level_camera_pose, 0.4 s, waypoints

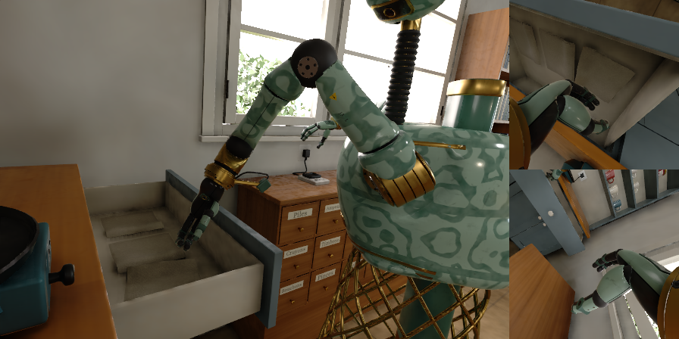R 235 133 1139, -48 87 15, -82 -38 -42, 72, tips 13 -3 104, 18 82 105, 4 82 105. L -97 246 479, -17 51 -84, 55 -66 -51, 30, tips 13 -18 104, 17 -61 105, 4 -60 105. Camera 1088, 2 22 97, 100 -7 0
R559533535452587515418462458072t500500500i500500500m500500500 L476562370483551416555434449030t500500500i500500500m500500500

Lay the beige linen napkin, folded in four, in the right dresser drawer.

R559533534452587515418462458073 L477562369472543414558436449031t500501500
